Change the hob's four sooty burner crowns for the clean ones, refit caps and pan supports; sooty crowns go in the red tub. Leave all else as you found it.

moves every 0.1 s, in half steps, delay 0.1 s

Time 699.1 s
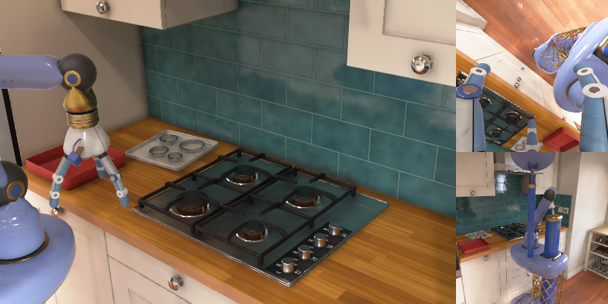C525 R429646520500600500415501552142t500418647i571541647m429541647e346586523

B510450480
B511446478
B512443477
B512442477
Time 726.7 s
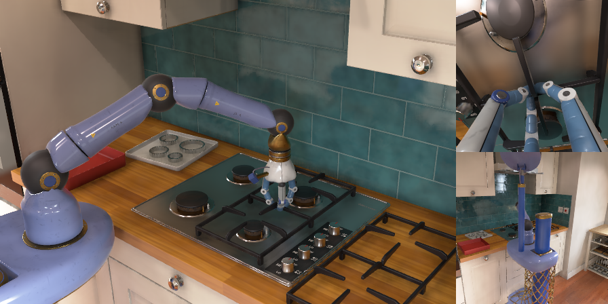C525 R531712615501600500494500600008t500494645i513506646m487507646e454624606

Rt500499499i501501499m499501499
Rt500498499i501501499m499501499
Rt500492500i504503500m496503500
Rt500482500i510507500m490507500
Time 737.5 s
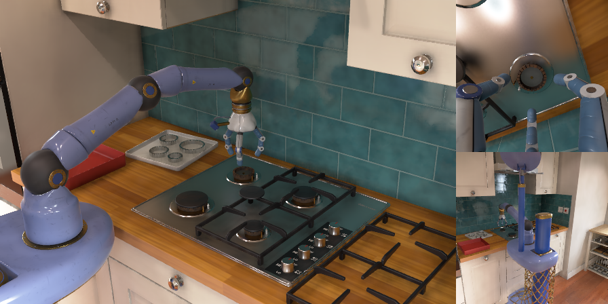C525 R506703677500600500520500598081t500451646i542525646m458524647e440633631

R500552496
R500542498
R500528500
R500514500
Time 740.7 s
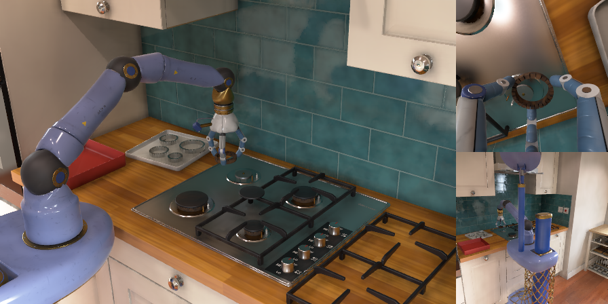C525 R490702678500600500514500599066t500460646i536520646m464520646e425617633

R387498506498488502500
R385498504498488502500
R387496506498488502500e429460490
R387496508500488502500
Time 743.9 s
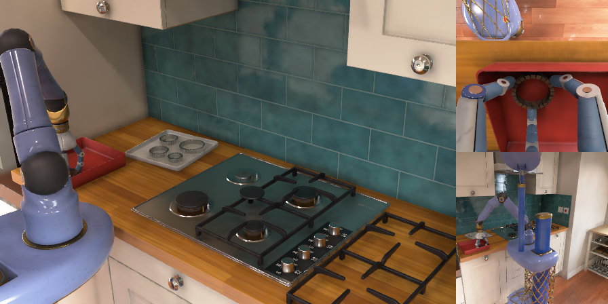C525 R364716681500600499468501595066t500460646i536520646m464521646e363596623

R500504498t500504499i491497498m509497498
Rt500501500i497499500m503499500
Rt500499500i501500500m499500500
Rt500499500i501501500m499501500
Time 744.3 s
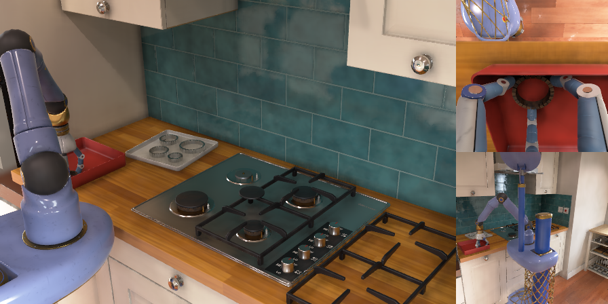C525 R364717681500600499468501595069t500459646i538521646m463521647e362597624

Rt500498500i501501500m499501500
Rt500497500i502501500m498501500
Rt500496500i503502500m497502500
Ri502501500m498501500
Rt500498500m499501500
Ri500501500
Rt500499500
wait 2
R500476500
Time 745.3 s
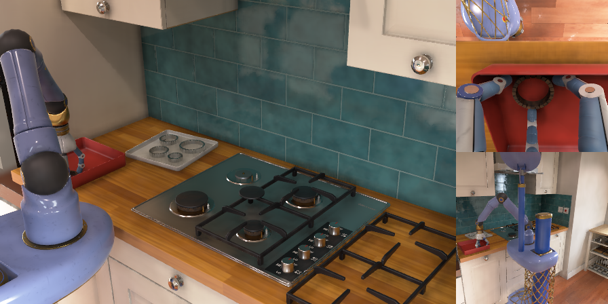C525 R364717681500600500468501595076t500454646i540523646m460523647e362597624

R502450502
R513428507500502500500
R530426519500504500500t500497500i502501500m498501500
R557452535500506500500
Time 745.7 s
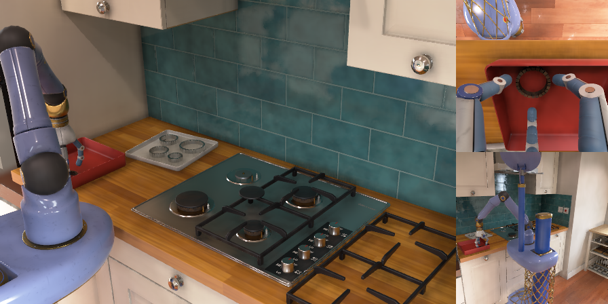C525 R365708682500600500468500595076t500454646i540523646m460523647e364593619

R578482551500508500500m498501500
R585500558498510500500
R589502558500510500500
R589502556500510500500e528534547
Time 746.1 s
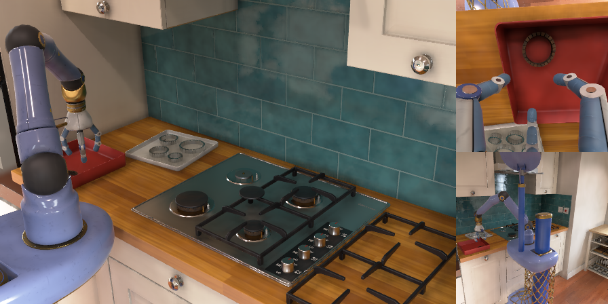C525 R379702692500600499474501597081t500451646i542524646m459524647e370595624

R589500554502510500500e528538545
R587500556502508498500e534540543
R587498556502508498500e542542544
R587496558502510500500e546548546
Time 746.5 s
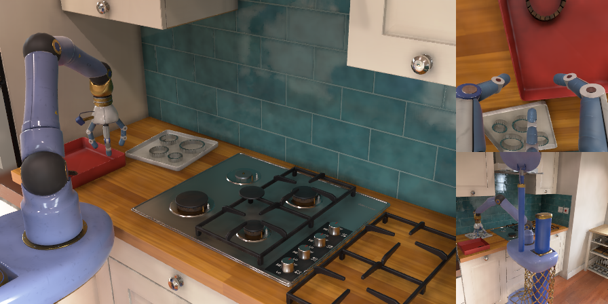C525 R398702704500600499481501598081t500451646i542524646m458524647e377603634

R587498558502510500500
R585500556502510498500
R585502554502510498500
R582502550502508500500
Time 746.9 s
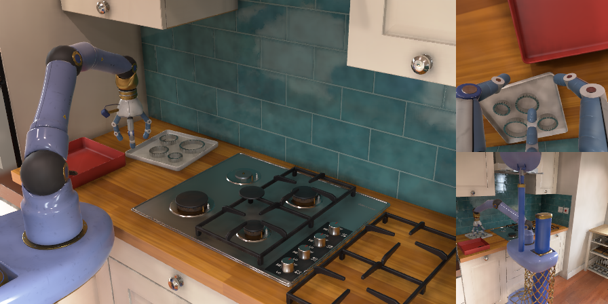C525 R416701716500600499488501599081t500451646i542524646m458524647e388615644

R572502543502506500500
R553500533502506500500
R534500521
R517500512
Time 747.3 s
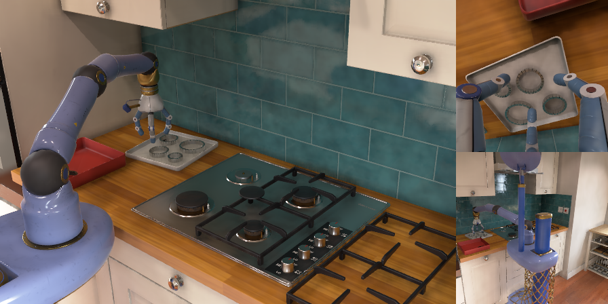C525 R431701726500600499493501600081t500451646i542524646m458524647e401631651

hold
hold
hold
hold
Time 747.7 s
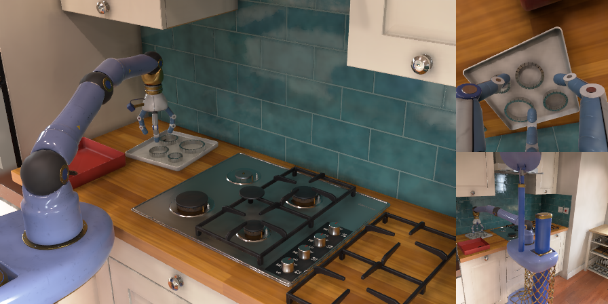C525 R433702727500600500493500600081t500451646i542524646m458524647e403635651

R500522496
R501548492
R501560492
R500558496
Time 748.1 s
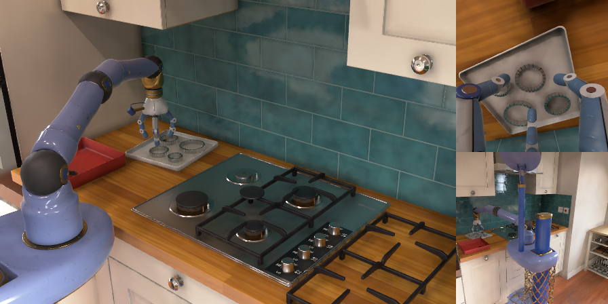C525 R433707726500600500494500600081t500451646i542524646m458524647e403634651

R500546498
R502530498
R502514498
hold
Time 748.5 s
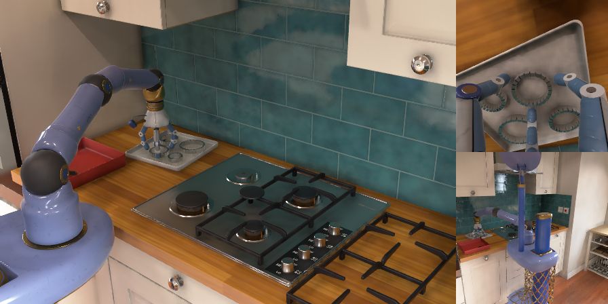C525 R434716726500600500493500600081t500451646i542524646m458524647e402637652

R500500500
Rt500503500i497499500m502499500
Rt500508500i493496500m507496500
Rt500512500i490494500m510494500
Rt500503500i496498500m504498500
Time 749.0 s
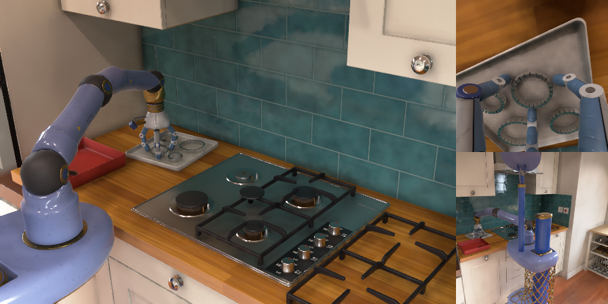C525 R434717726500600500493500600075t500455646i539523646m460523647e402637652

Ri501500500
Rt500503499i496498499m504498499
Rt500507499i491495498m509495498
Rt500510498i488493497m512493497
Rt500509499
hold
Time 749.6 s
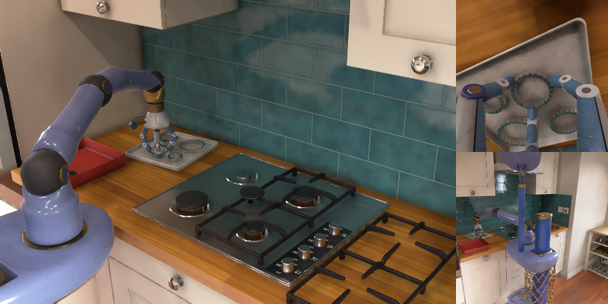C525 R434717726500600500493500600064t500460646i535520646m466520646e402637652

R500496500
R500484500
R500468500
R500446498
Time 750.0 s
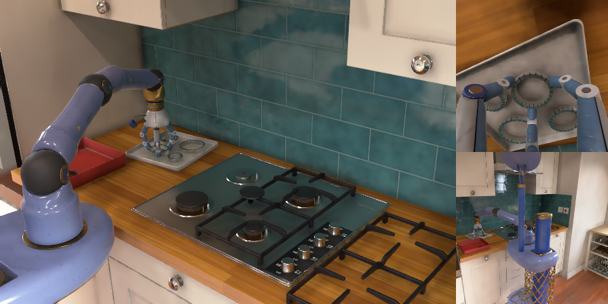C525 R434715726500600500493500600064t500460646i535520646m466520646e402637652

R502434498
R502442500
R500460500
R500480500
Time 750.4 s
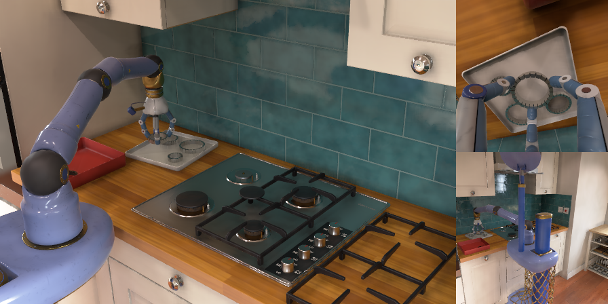C525 R434703726500600500494500600064t500460646i535520646m466520646e403632651

hold
R500500498
hold
hold
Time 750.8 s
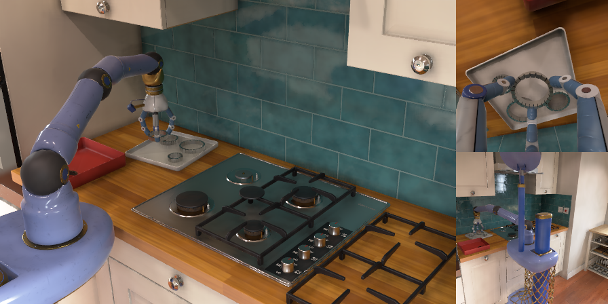C525 R434702726500600500494500600064t500460646i535520646m466520646e403632650

R521498486500504500500
R545498470500506500500
R568498456500508500500
R579498447500508500500e524474482
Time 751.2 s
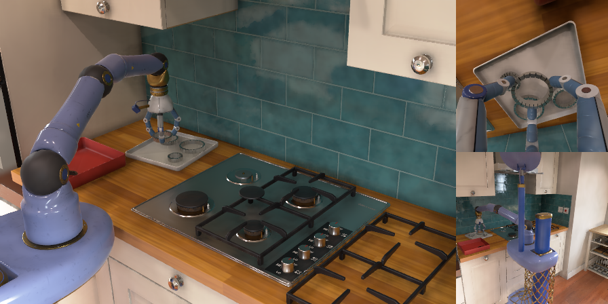C525 R440701722500600500496500600064t500460646i535520646m466520646e404629649

R588498442500508500500
R586498441500508500500
R588498440498510498500
R586500439498510498500
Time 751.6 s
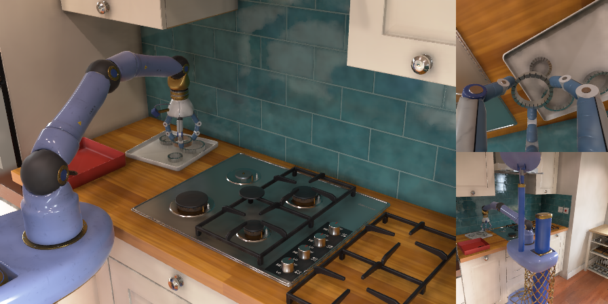C525 R459701710499600500503500600064t500460646i535520646m466520646e411624645

R586500439500510500500
R588500440500510500500
R588500440500508498500
R586500441500508498500
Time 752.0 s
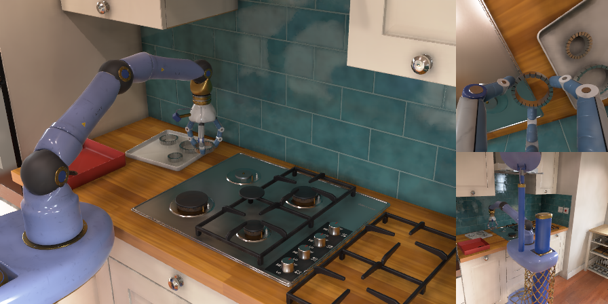C525 R477702697500600500510500600064t500460646i535520646m466520646e420623640

R590500440500510500500
R590502442500510500500
R581500445500508500500
R571498450498508500500
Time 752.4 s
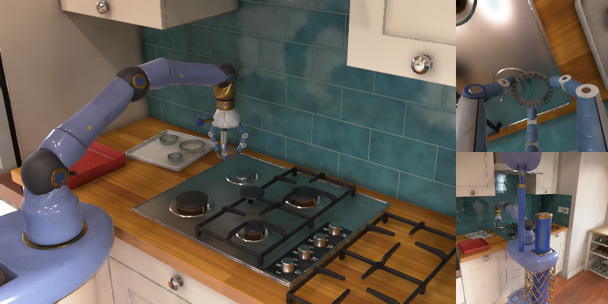C525 R496702685500600500517500599064t500460646i535520646m466520646e432627635

R554498461
R536500475500504498500
R517498488
hold
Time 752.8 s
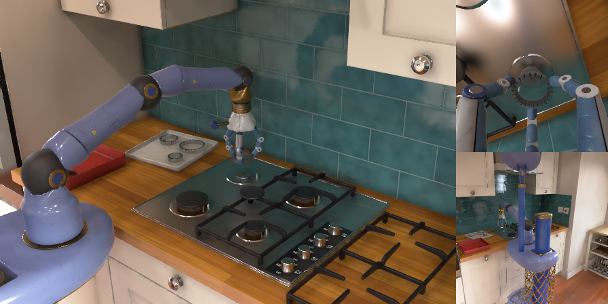C525 R507702677500600499520501598064t500460646i535520646m466520646e440632630

hold
hold
hold
R500518502
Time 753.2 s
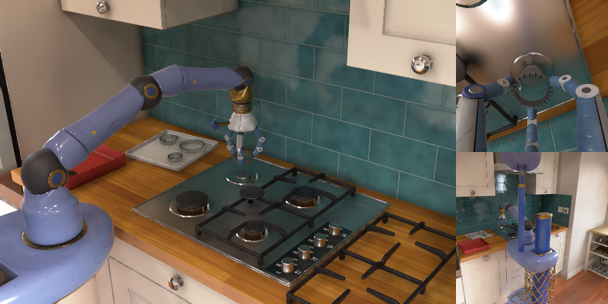C525 R507701677500600499520500598064t500460646i535520646m466520646e440632630

R498536504e497514510
R498548502e497516512
R500548500e499516508
R500540500e501516508
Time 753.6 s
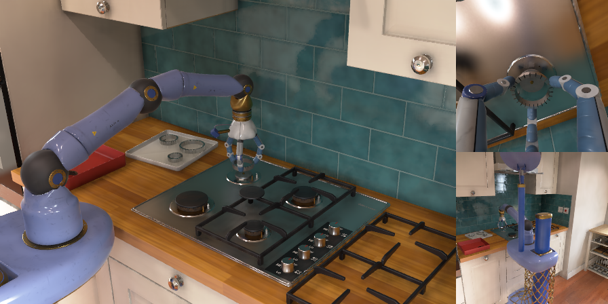C525 R506709677500600499520501598064t500460646i535520646m466520646e440634631

R500530502
R502518504
R503506506
R498502504
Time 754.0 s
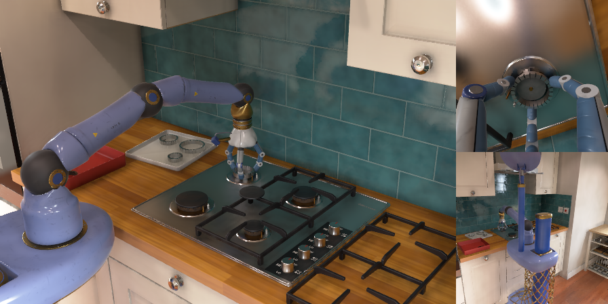C525 R507715678500600499520501598064t500460647i535520646m466520646e440638633

R490500501t500510498i489495499m511495498
R490500497
R495500493
R503500494
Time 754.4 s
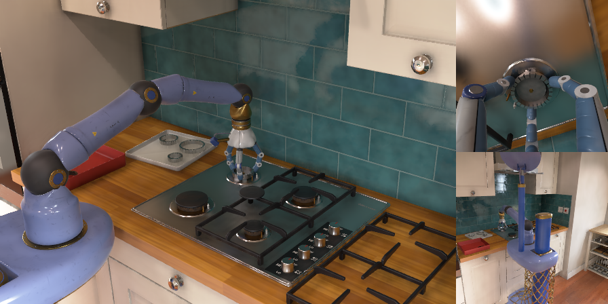C525 R506715678501600499520501598064t500460647i534521647m465520647e439636633

R506500497
R504502500
R498502504t500506498i492495498m509495498
Rt500502499i497498499m503498499
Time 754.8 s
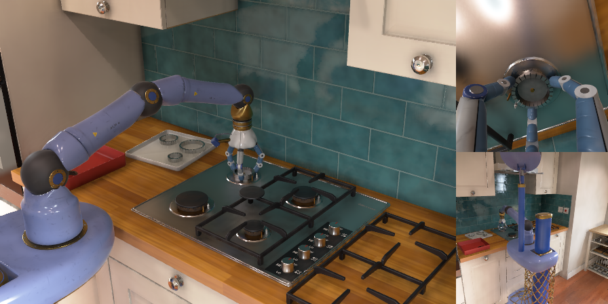C525 R507715677500600499520501598064t500461646i534521647m466521647e440637633

R498500502t500499500i501500500m499500500
Rt500499500i501501500m499501500
Rt500499500i502501500m499501500
Rt500498500i502502500m498502500
Rt500495500i505503500m495503500
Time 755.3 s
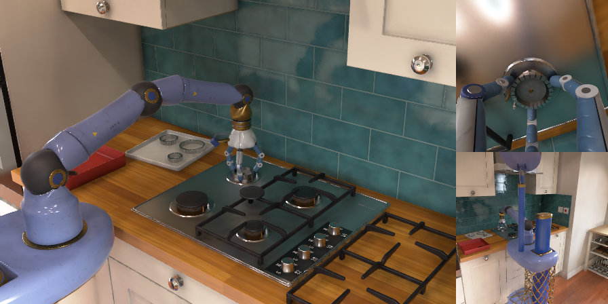C525 R506716678500600499520501598068t500458646i536522647m463521647e440637633

Rt500494500i505502500
hold
Rt500498500
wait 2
R500472498
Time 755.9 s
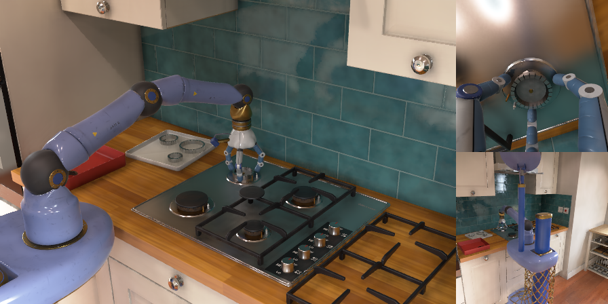C525 R506716678500600499520501598079t500452646i541524647m459524647e440637633

R501444494
R501428472
R503432448t500497500i503501500m498501500
R507454420
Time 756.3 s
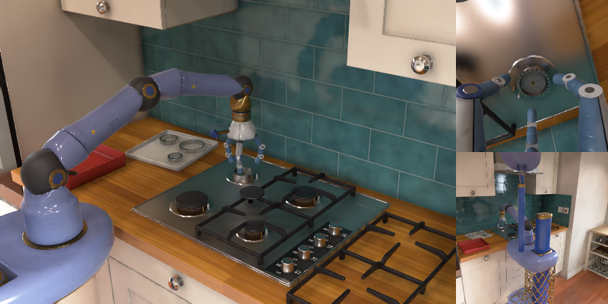C525 R506706675501600500520500598079t500452646i541524647m459524647e439631631

R511484401m498501500
R512500393
R510500394
R509498398
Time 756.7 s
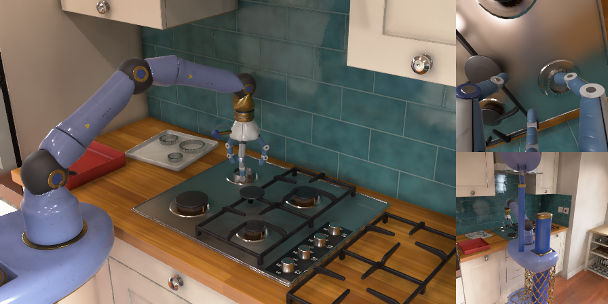C525 R509701656501600500520500598084t500450646i544525647m457525647e436617623

R508496406
R506498428
R504498454e501492488
R504500478e502500498
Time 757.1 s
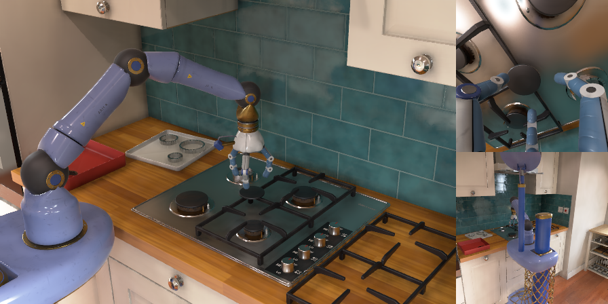C525 R510701637501600500520500598085t500450646i544525647m457525647e437609616

R501500494e502502502
hold
hold
hold
R502516500
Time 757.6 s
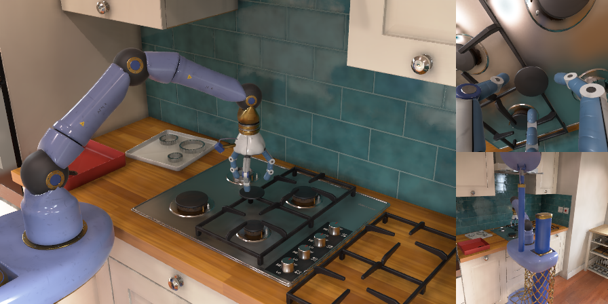C525 R511701634500600499520500598085t500450646i544525647m457525647e437609615

R502532498
R504538496
R504534498
R502526498
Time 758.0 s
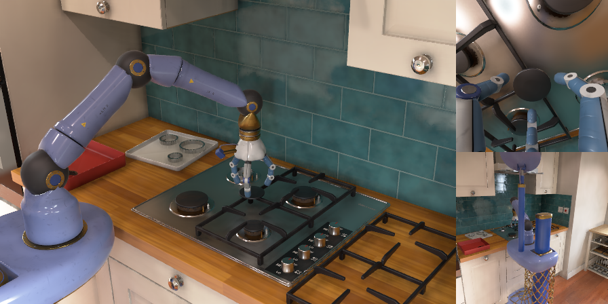C525 R511706634500600499520501598085t500450646i544525647m457525647e438611616

R500518498
R500510498
hold
hold
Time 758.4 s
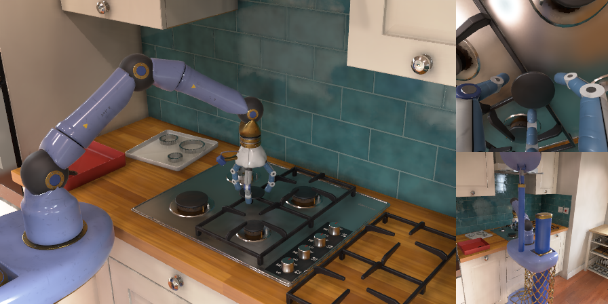C525 R512710633500600499520501598085t500450646i544525647m457525647e440613617

R500498500t500503500i498499500m502498500
Rt500505500i493496500m504497500
Rt500505500i496498500
Rt500505500i495498500m504498500
Rt500505500i500501500m504498500
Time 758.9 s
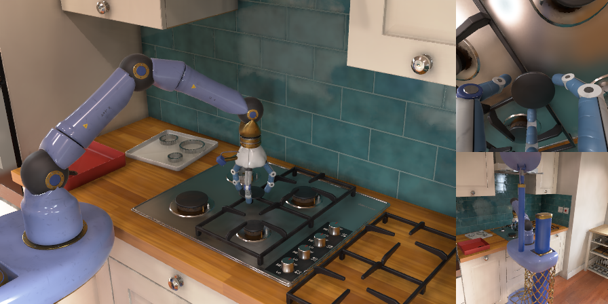C525 R512710634500600499520500598076t500454646i540523647m460523647e440613617

Rt500501500i499500500m501500500
Rt500502500i494497499m505497499
Rt500504499i491495498m508496498
hold
Rt500506499m508496499
R500496500
R500480500
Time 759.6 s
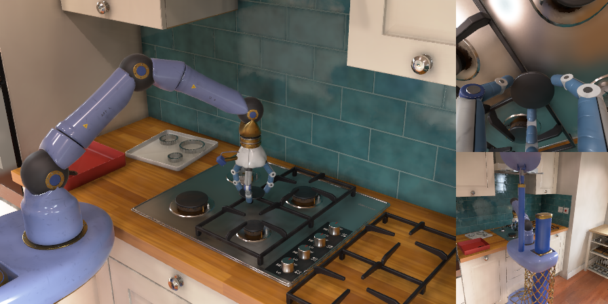C525 R512710634500600499520501598071t500457646i538521646m461522646e440613617

R500464500
R498458500
R498460500
R498474500
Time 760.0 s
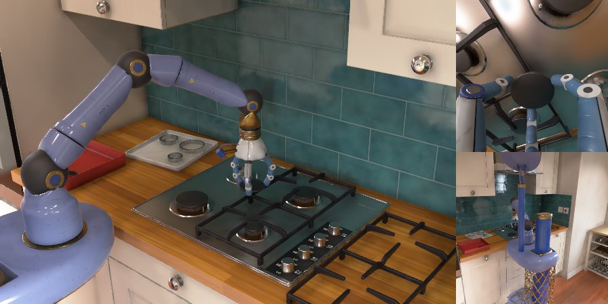C525 R512703634501600499520500598071t500457646i538522646m461522646e438611615

hold
hold
hold
R498500526
R495500558
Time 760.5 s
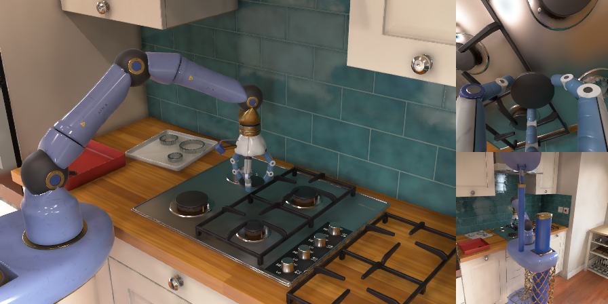C525 R511701633500600499520501598071t500457646i538522646m461522646e437609615

R490500587
R489500603
R488500609
R488500609
